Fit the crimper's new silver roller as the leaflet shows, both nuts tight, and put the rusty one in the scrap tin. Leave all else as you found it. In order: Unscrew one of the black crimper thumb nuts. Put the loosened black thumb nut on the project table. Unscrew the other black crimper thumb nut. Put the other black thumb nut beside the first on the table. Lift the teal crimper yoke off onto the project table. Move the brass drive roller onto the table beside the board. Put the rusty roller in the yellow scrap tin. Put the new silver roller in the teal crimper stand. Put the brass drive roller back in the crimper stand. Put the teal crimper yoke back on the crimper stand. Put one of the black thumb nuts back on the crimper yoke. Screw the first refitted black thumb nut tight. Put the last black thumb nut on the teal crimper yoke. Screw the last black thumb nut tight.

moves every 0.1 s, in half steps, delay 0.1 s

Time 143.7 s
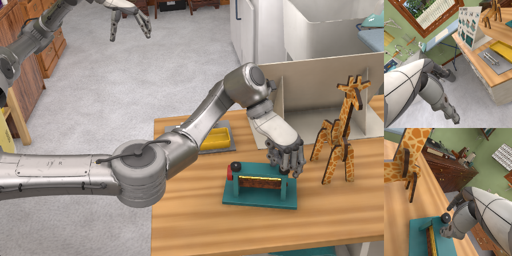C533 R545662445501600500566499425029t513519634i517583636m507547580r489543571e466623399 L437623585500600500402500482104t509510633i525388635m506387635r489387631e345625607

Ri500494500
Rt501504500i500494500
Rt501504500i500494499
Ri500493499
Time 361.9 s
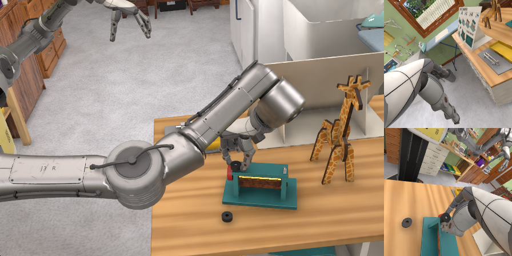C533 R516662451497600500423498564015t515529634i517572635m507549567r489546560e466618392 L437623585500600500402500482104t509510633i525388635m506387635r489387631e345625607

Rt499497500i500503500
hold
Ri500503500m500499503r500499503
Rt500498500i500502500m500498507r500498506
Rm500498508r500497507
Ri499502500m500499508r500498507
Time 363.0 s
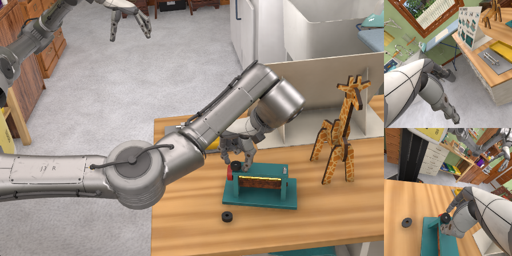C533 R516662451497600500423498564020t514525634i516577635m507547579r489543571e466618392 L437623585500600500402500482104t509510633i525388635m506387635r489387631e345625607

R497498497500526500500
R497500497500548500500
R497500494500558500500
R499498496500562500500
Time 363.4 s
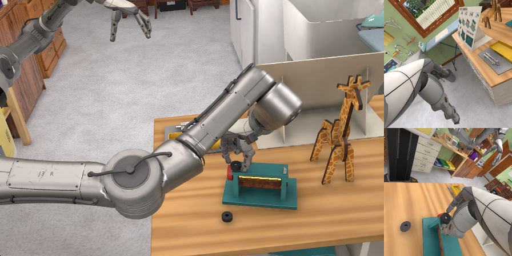C533 R516662451497600500439499580020t514525634i516577635m507547580r489543571e465621381 L437623585500600500402500482104t509510633i525388635m506387635r489387631e345625607

R497496497500564500500
R497498497500564500500
R497498497500564500500
R499498499500564500500
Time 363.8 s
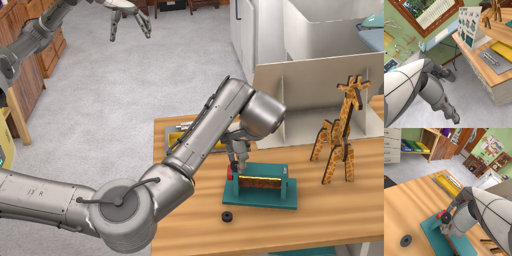C533 R516662451497600499481500598020t514525634i516577635m507547580r489543571e461624367 L437623585500600500402500482104t509510633i525388635m506387635r489387631e345625607

R499498499501564499500
R497500497501564499500
R497498497500564500500
R499498499500564500500
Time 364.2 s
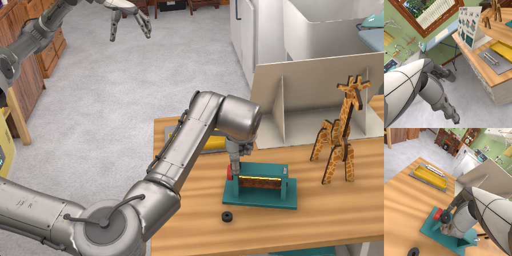C533 R516662450497600500527501596020t514525634i516577635m507547580r489543571e458624358 L437623585500600500402500482104t509510633i525388635m506387635r489387631e345625607

R497500500500564500500
R497500500500564500500
R497498500499562499500
R499498499499562499500
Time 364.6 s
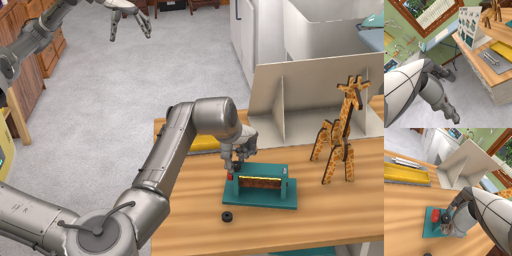C533 R516662451496600501568502573020t514525634i516577635m507547580r489543571e457626356 L437623585500600500402500482104t509510633i525388635m506387635r489387631e345625607

R497498497499562499500
R497498497499564499500
R499500499497564500500
R499500499497562500500
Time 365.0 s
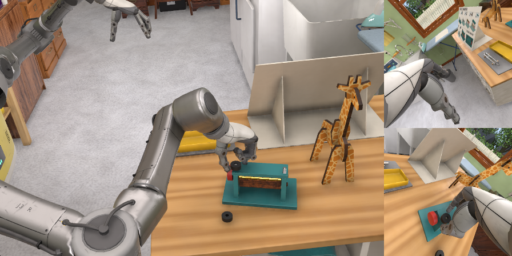C533 R516662450497600502594502535020t514525634i516577635m507547580r489543571e458628361 L437623585500600500402500482104t509510633i525388635m506387635r489387631e345625607

R497498500497562500500
R499498499497564500500
R499498499496564501500
R499500499496564501500
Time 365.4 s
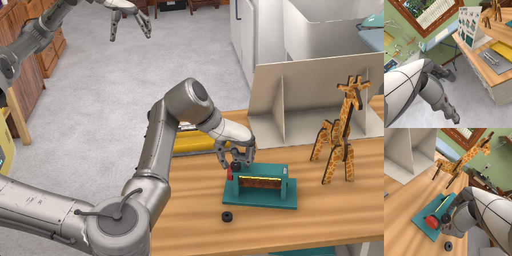C533 R516662451498600502599503490020t514525634i516577635m507547580r489543571e461630371 L437623585500600500402500482104t509510633i525388635m506387635r489387631e345624607

R497498500496560501500
R496498501496556501500
R496500499496556501500
R497500497496544501500
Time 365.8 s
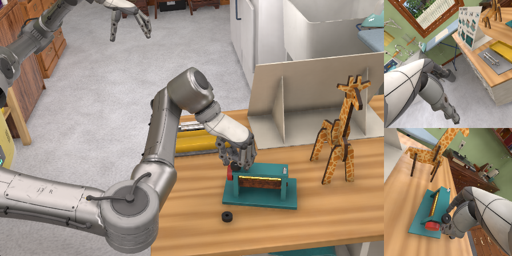C533 R516662451498600502586503449020t514525634i516577635m507547580r489543571e464632383 L437623585500600500402500482104t509510633i525388635m506387635r489387631e345624607

R497498497499522501500
hold
hold
R499498496
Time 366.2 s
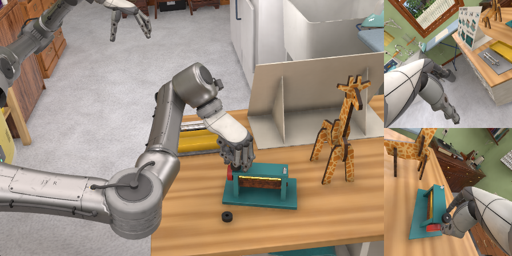C533 R516662451498600502577503436020t514525634i516577635m507547580r489543571e464629385 L437623585500600500402500482104t509510633i525388635m506387635r489387631e345624607

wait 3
Ri500499500
Rt501504500i500495500
hold
Ri500495500
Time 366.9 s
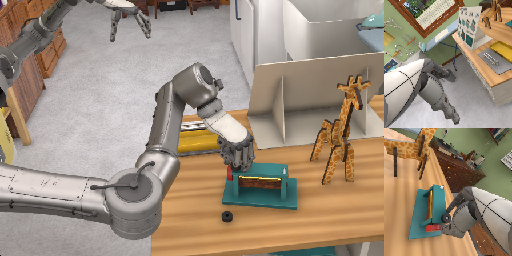C533 R516662450497600502577503436017t515527634i516574635m507547580r489543571e464629385 L437623585500600500402500482104t509510633i525388635m506387635r489387631e345624607

Rt500503501i500495500
Ri500495500
Rt501503500i500499500
Rt500502499i500497499
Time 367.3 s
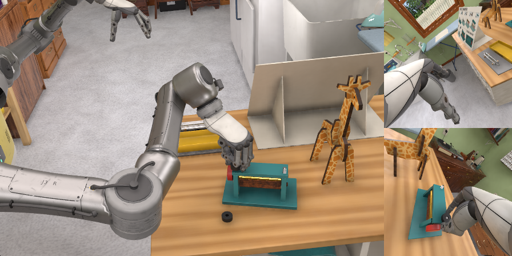C533 R516662450497600502577503436012t515530634i516571636m507547580r489543571e464629385 L437623585500600500402500482104t509510633i525388635m506387635r489387631e345624607

Rt501506498i501493498m500500499r500500499
Rt501510497i502488497m500500496r500500497
Rt501511497i502487496
Rt501511498m500500497r500500497
Rt501511498i501488497m500500497r500500497
Rt501511497m500500497r500500497
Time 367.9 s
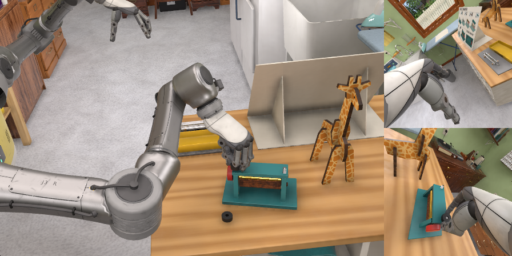C533 R516662450497600502577503436011t515531634i517569635m507547576r489543567e464629385 L437623585500600500402500482104t509510633i525388635m506387635r489387631e345624607

Rt501511497m500500497r500501497
Rt501511497m500500497r500501497
Rt501510497m500500497r500501497
Rt501510497m500500497r500501497
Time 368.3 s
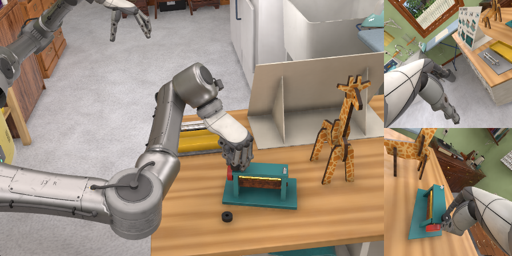C533 R516662450497600502577503436011t515531634i516570636m507547572r489544563e464629385 L437623585500600500402500482104t509510633i525388635m506387635r489387631e345624607

Rt501510498m500500497
Rt501511498m500501498r500501499
Rt501511498m500501498r500502499
Rt501511497
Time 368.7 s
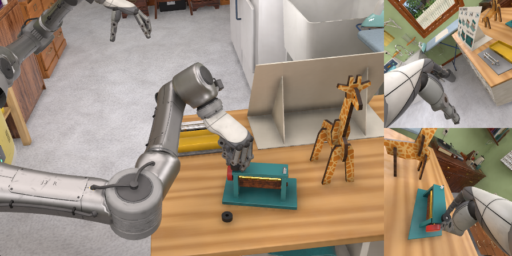C533 R516662450497600502577503436011t515531634i516570636m507548568r489546560e464629385 L437623585500600500402500482104t509510633i525388635m506387635r489387631e345624607

hold
R497498497500498500500
R497498497500488500500t501510497
R497498497500476500500t501510497
R497498497501470499500t501510497
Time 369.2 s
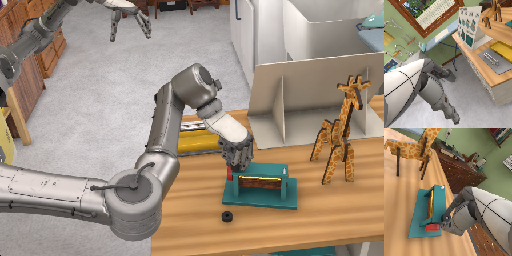C533 R516662450497600501582503443011t515531634i516570636m507548568r489547560e464629383 L437623585500600500402500482104t509510633i525388635m506387635r489387631e345624607

R497498497501468499500t501510498
R500498497503468500500t501510498
R500498497501468501500t501510498
R497498497500468500500t501511497
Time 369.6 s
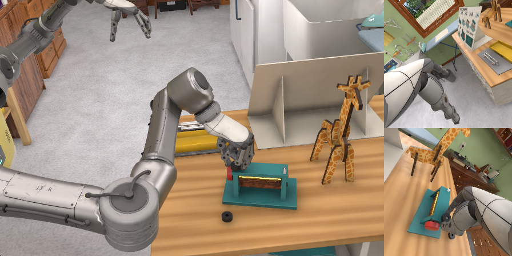C533 R516662450497600501593503464012t515531634i516569635m507548567r489547560e463628377 L437623585500600500402500482104t509510633i525388635m506387635r489387631e345625607

R497498497501468499500
R500498497503468500500
R499498496503470500500
R499498496503470500500
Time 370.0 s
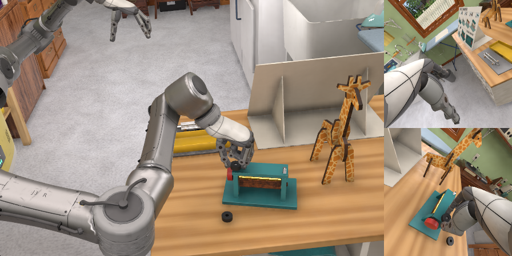C533 R516662450497600501599503487011t515531634i516569635m507548567r489547560e462628371 L437623585500600500402500482104t509510633i525388635m506387635r489387631e345625607

R500498497503468500500
R499498499503468500500
R499498496501468499500
R499498496501470499500
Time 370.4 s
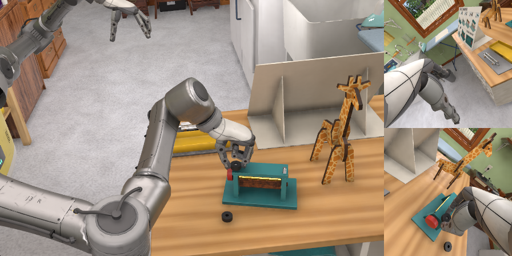C533 R516662451497600501599503510012t515531634i516569635m507548567r489547560e460628365 L437623585500600500402500482104t509510633i525388635m506387635r489387631e345625607

R500498497503470500500
R499498499501468501500
R497498497500470500500
R499498496501482499500
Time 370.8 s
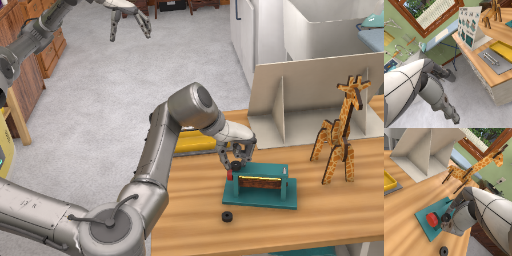C533 R516662451497600500595503532012t515531634i516569635m507548567r489547560e458628361 L437623585500600500402500482104t509510633i525388635m506387635r489387631e345625607

hold
hold
R500498497501500501500
hold
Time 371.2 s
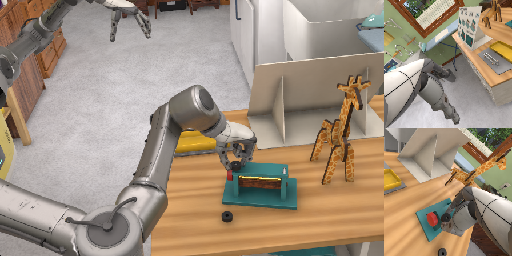C533 R516662451497600501594502535012t515530634i516569635m507548567r489547560e458628360 L437623585500600500402500482104t509510633i525388635m506387635r489387631e345625607

hold
R499498499500494500500
R499498499500470500500
R497498497501442499500
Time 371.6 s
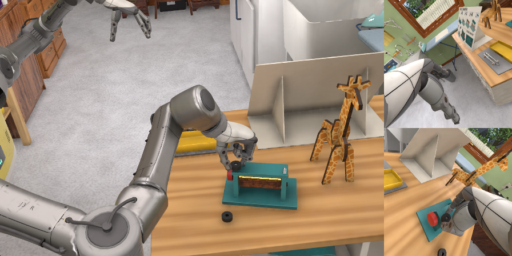C533 R516662451497600501590503543012t515530634i516569635m507548567r489547560e458628359 L437623585500600500402500482104t509510633i525388635m506387635r489387631e345625607

R499498496503428500500
R499498496503428500500
R500498497503430500500
R500498497503432500500
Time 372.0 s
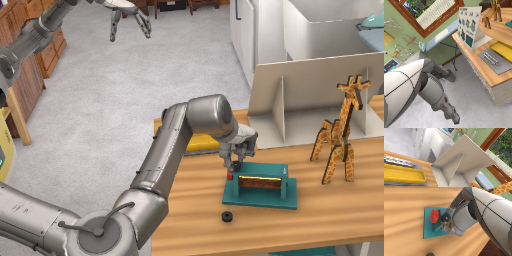C533 R516662451497600500557502582012t515531634i516569635m507548567r489547560e457625356 L437623585500600500402500482104t509510633i525388635m506387635r489387631e345625607

R499496499503430500500
R500498497503426500500
R500498497503424500500
R497496497503426500500
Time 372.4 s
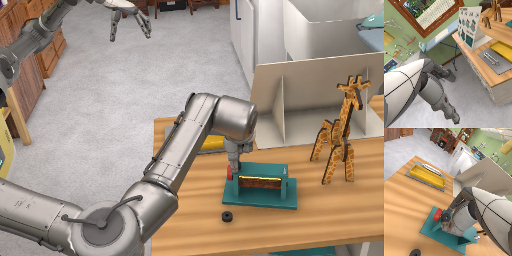C533 R516662451498600500508500600011t515531634i516569635m507548567r489547560e459624362 L437623585500600500402500482104t509510633i525388635m506387635r489387631e345625607

R497496497503428500500
R499496499501428501500
R499496499501430501500
R497496500500434500500
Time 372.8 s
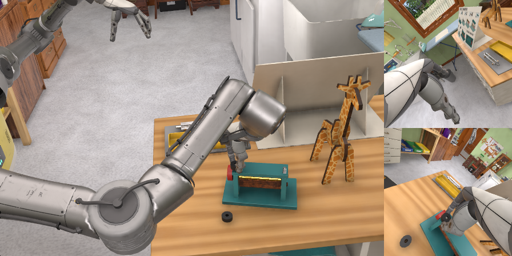C533 R516662451497600501458498591011t515531634i516569636m507548567r489547560e463623375 L437623585500600500402500482104t509510633i525388635m506387635r489387631e345625607

R496496499500436500500
R497496497500438500500
R497496497500454500500
R496496499500478500500
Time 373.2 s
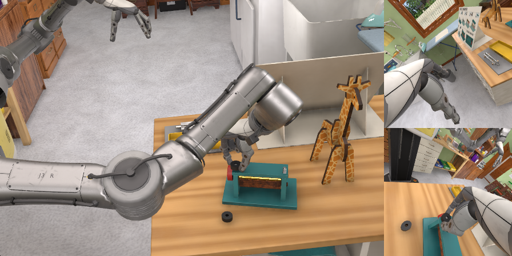C533 R516662450498600501425498566011t515531634i516569636m507548567r489547560e466620390 L437623586500600500402500482104t509510633i525388635m506387635r489387631e345625607

hold
hold
R497498497500500500500
hold
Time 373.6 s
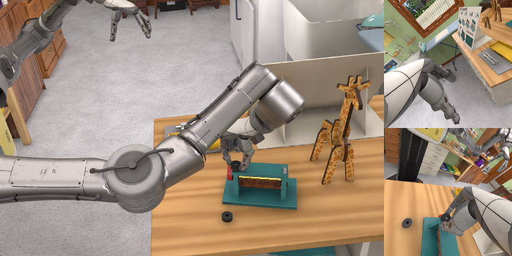C533 R516662450498600501423498564011t515531634i516569636m507548567r489547560e466619391 L437623585500600500402500482104t509510633i525388635m506387635r489387631e345625607

R497496497
hold
R496496499
R496494499
hold
R497498497
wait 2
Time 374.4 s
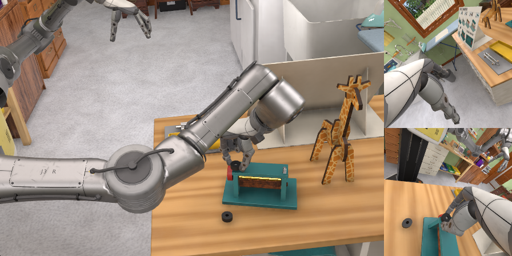C533 R516662450498600501423498564011t515531634i516569636m507548567r489547560e466619391 L437623585500600500402500482104t509510633i525388635m506387635r489387631e345625607

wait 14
R497498497t500508499i501492498
Rt500502500i500498500
Rt500499500i500501500
hold
Rt500499500
Rt500499500i500501500
Rt499497500i500503500
Rt499495500i500506500m500499504r500498504
Rm500498507r500499505
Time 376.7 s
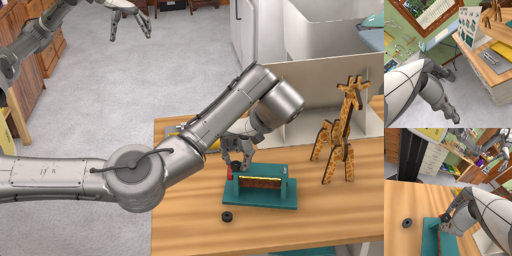C533 R516662450498600501423497564018t515527634i516574636m507548568r489546561e466619391 L437623585500600500402500482104t509510633i525388635m506387635r489387631e345625607

Rt500498500i500502500m500498508r500499506
Rm499500507r500499506
Rm499501505r500499505
Rm500500502r500499504
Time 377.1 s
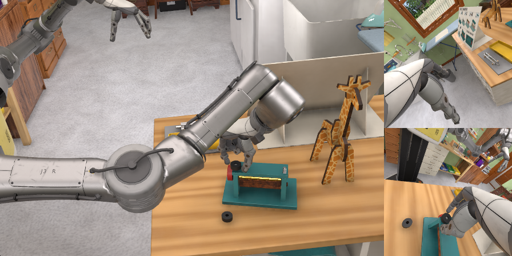C533 R516662450498600501423497564021t514525634i516577636m507547578r489544569e466619391 L437623585500600500402500482104t509510633i525388635m506387635r489387631e345625607

Rm500500502r500499502
Rm500500502
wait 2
R497498497500506500500
R497498497500528500500
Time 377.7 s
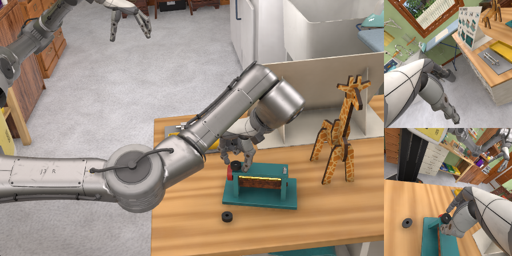C533 R516662450497600501423497564021t514525634i516577636m507546580r489544571e466620391 L437623585500600500402500482104t509510633i525388635m506387635r489387631e345625607

R497498497500550500500
R499500496500562500500
R499498496500564500500
R499498499500564500500
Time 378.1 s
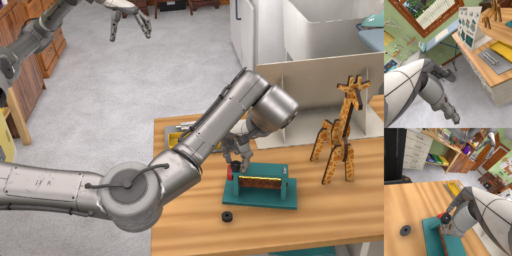C533 R516662450498600500451499587021t514525634i516577636m507547580r489544571e464624376 L437623585500600500402500482104t509510633i525388635m506387635r489387631e345625607

R499498499500564500500
R500498497500566500500
R499498496500566500500
R497498497501564499500
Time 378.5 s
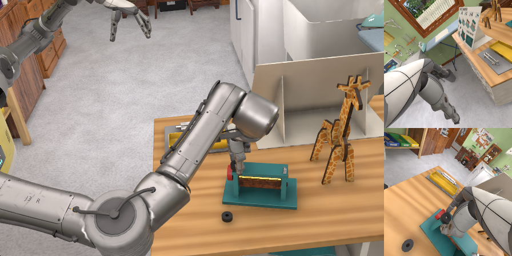C533 R516662450497600500496500600021t514525634i516577636m507547580r489543571e460626364 L437623585500600500402500482104t509510633i525388635m506387635r489387631e345625607

R497500497501562499500
R499498499500564500500
R497498500500564500500
R499498499499564499500
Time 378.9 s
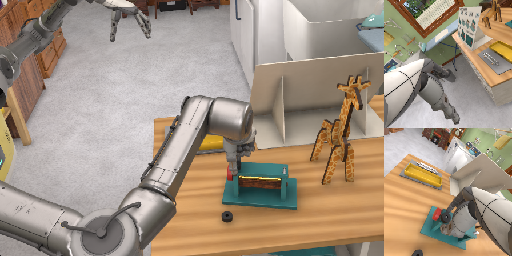C533 R516662450497600500541501591021t514525634i516577636m507547580r489543571e457627357 L437623585500600500402500482104t509510633i525388635m506387635r489387631e345625607

R497500497499562499500
R499500499499562499500
R497500500500562500500
R497498500499564499500
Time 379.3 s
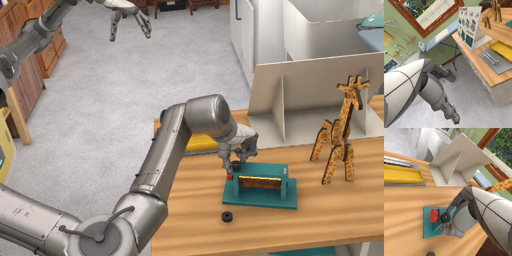C533 R516662450497600501578502563021t514525634i516577636m507547580r489543571e457629357 L437623585500600500402500482104t509510633i525388635m506387635r489387631e345625607

R499498499497564500500
R499498499497564500500
R497498500497562500500
R499498499497562500500
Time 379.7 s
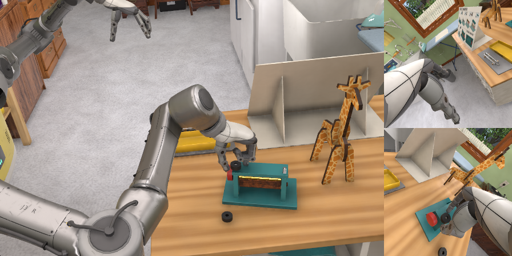C533 R516662450497600501598502521021t514525634i516577636m507547580r489543571e459631364 L437623585500600500402500482104t509510633i525388635m506387635r489387631e345625607

R499500499497564500500
R499500499496564501500
R499498499496562501500
R499498499496556501500
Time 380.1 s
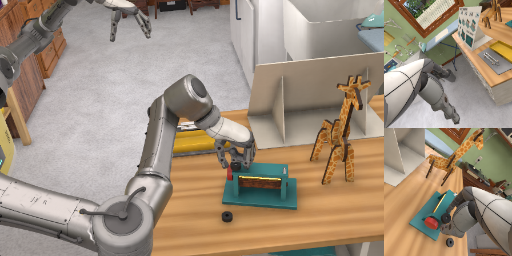C533 R516662450498600502597503475021t514525634i516577636m507547580r489543571e462633376 L437623585500600500402500482104t509510633i525388635m506387635r489387631e345624607

R497500500496550501500
R496498499496548501500
R497498497497542500500
R497498497497526500500
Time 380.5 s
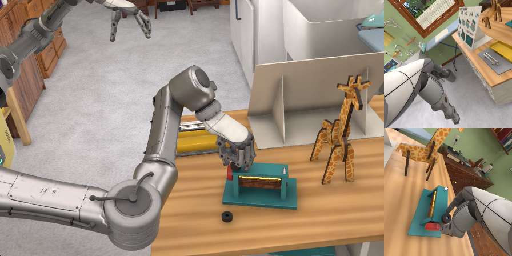C533 R516662451498600501581503442021t514525634i516577636m507547580r489543571e464631385 L437623585500600500402500482104t509510633i525388635m506387635r489387631e345624607

hold
hold
R499498496
hold
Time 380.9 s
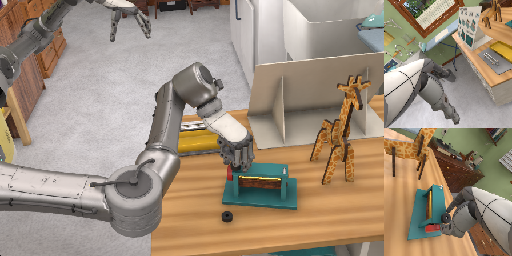C533 R516662450498600500577502436021t514525634i516577636m507547580r489543571e464628385 L437623585500600500402500482104t509510633i525388635m506387635r489387631e345624607

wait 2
Rt500502500i500496500
Rt501505500i500493499
Ri500493499
Rt501504500i500494500
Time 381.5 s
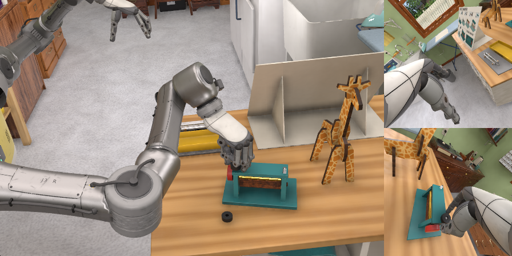C533 R516662450498600500577502436014t515528634i516571635m507547580r489543571e464628385 L437623585500600500402500482104t509510633i525388635m506387635r489387631e345624607

Rt501504500i500496500
Rt500501500i500499500
Rt500505499i501495498m500500499r500500499
Rt501509497i502491497m500500496r500500497
Rt501511497i502489497
Rt501512497i501489497m500500496r500500497
Rt501511497m500500497r500500497
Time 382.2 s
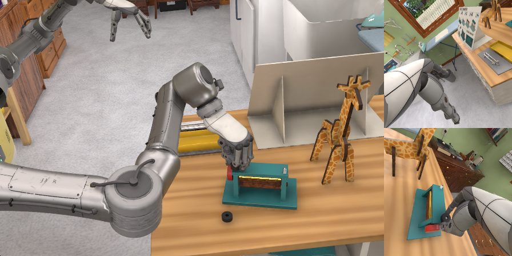C533 R516662450498600500577502436011t515530634i517569635m507547576r489544568e464628385 L437623585500600500402500482104t509510633i525388635m506387635r489387631e345624607

Rt501511497m500500497r500500497
Rt501511497m500500497r500501497
Rt501511497m500500497r500501497
Rt501511497m500500497r500501497
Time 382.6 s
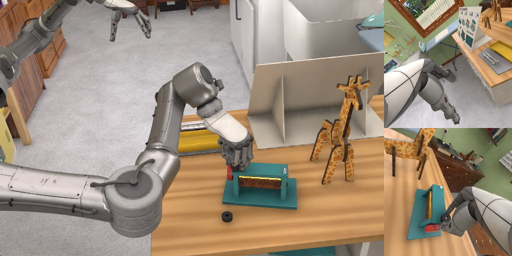C533 R516662450498600500577502436011t515530634i516569635m507547573r489544564e464628385 L437623585500600500402500482104t509510633i525388635m506387635r489387631e345624607

Rt501511497m500500497r500501497
Rt501511497m500501497
Rt501511497r500501498
Rt501511497m500501499r500501499
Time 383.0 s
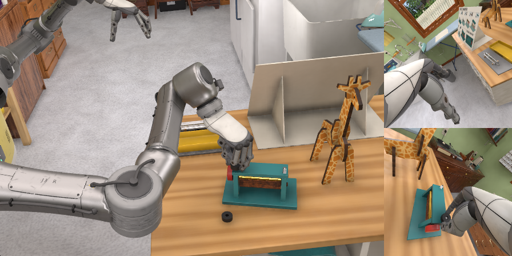C533 R516662450498600500577502436011t515530634i516569635m507548569r489545561e464628385 L437623585500600500402500482104t509510633i525388635m506387635r489387631e345624607

Rt501511498m500501499
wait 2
R497498497503480500500
R499498499503448500500
R497498497503426500500
